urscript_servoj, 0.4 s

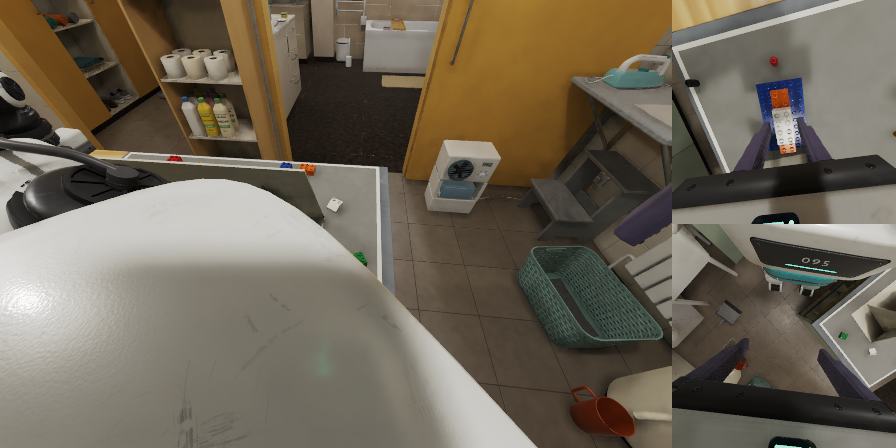R joints 121 14 -66 93 -54 115 -85, 304 -31 392, 0 0 -100, 1 100 0, 128. L joints 58 140 -107 76 126 -63 -123, -96 726 75, 0 0 -100, 72 69 0, 48. Torso joints 402. Base. Head 54 49. Camera 115 64 489, 38 54 -75, 81 -58 0
servoj([2.1102, 0.2450, -1.1521, 1.6307, -0.9489, 2.0130, -1.4879]) # right
rq_move(0) # right
servoj([1.0198, 2.4350, -1.8596, 1.3182, 2.2035, -1.1031, -2.1417]) # left
rq_move(159) # left
set_torso([0.402])
set_base([0.000, 0.000, 0.0000])
set_head([0.9506, 0.8508])

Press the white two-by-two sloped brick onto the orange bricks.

servoj([0.9858, 2.4537, -1.8000, 1.3136, 2.2130, -1.1540, -2.1402]) # left
set_base([0.000, 0.000, 0.0001])
set_head([0.9483, 0.8506])
